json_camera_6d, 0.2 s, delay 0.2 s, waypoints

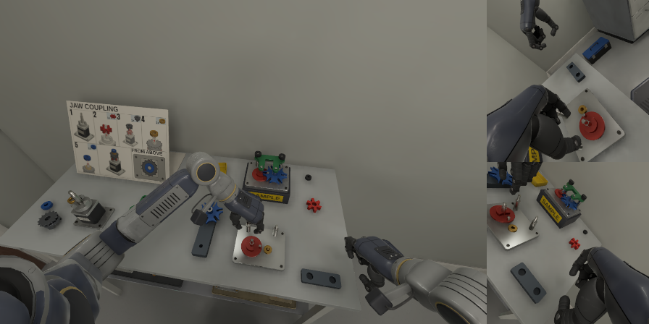R 271 256 506, 0 70 72, -18 -71 68, 21, tips 16 21 107, 17 72 108, 6 44 74, -10 40 66, -21 39 60. L 12 189 598, 0 69 72, -97 -19 18, 21, tips 15 -22 125, 15 -72 125, 6 -44 74, -10 -40 66, -21 -39 60. Base. Camera 684, 0 -70 -72
{"right": {"position": [0.271, 0.256, 0.506], "rotation": [-0.983, 0.131, -0.130, -0.185, -0.706, 0.683], "gripper": 0.021, "thumb": [0.016, 0.021, 0.107], "index": [0.017, 0.072, 0.108], "middle": [0.006, 0.044, 0.074], "ring": [-0.010, 0.040, 0.066], "little": [-0.021, 0.039, 0.060]}, "left": {"position": [0.012, 0.189, 0.598], "rotation": [-0.259, 0.694, -0.672, -0.966, -0.188, 0.179], "gripper": 0.021, "thumb": [0.015, -0.022, 0.125], "index": [0.015, -0.072, 0.125], "middle": [0.006, -0.044, 0.074], "ring": [-0.010, -0.040, 0.066], "little": [-0.021, -0.039, 0.060]}, "base": [0.000, 0.000, 0.000]}

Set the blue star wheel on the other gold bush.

{"right": {"position": [0.270, 0.256, 0.506], "rotation": [-0.984, 0.126, -0.128, -0.179, -0.702, 0.689], "gripper": 0.022, "thumb": [0.016, 0.023, 0.108], "index": [0.016, 0.072, 0.108], "middle": [0.006, 0.043, 0.074], "ring": [-0.010, 0.040, 0.066], "little": [-0.021, 0.039, 0.060]}, "left": {"position": [-0.056, 0.152, 0.641], "rotation": [0.282, 0.687, -0.670, -0.959, 0.202, -0.197], "gripper": 0.025, "thumb": [0.015, -0.019, 0.125], "index": [0.015, -0.074, 0.125], "middle": [0.006, -0.044, 0.074], "ring": [-0.010, -0.040, 0.066], "little": [-0.021, -0.039, 0.060]}, "base": [0.000, 0.000, 0.000]}
